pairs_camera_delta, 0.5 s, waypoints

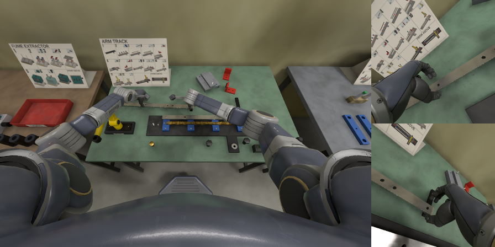R 29 -124 852, 3 47 88, 7 -88 47, 41, tips 15 19 125, 24 75 126, 6 75 125, -10 40 66, -21 39 60. L -270 -139 868, 3 47 88, -7 88 -47, 41, tips 15 -19 125, 23 -75 125, 7 -75 126, -10 -40 66, -22 -39 59. Base. Head 0 62. Camera 746, 0 -47 -88

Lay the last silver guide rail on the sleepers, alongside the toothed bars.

R: position x=+0 y=+11 z=+21 rotation rx=+0.0 ry=-0.1 rz=-0.1 grip=+7 thumb thumb_x=+0 thumb_y=-4 thumb_z=+0 index index_x=+0 index_y=+3 index_z=+0 middle middle_x=+0 middle_y=+3 middle_z=+0 ring ring_x=+0 ring_y=+0 ring_z=+0 little little_x=+0 little_y=+0 little_z=-1 | L: position x=+2 y=+11 z=+21 rotation rx=-0.1 ry=-0.1 rz=+0.0 grip=+7 thumb thumb_x=+0 thumb_y=+4 thumb_z=+0 index index_x=+0 index_y=-3 index_z=+0 middle middle_x=+0 middle_y=-3 middle_z=+0 ring ring_x=+0 ring_y=+0 ring_z=+0 little little_x=+0 little_y=+0 little_z=+0 | base forward=+0 left=+0 turn_left=+0.0 | head pan=+0.7 tilt=-0.7
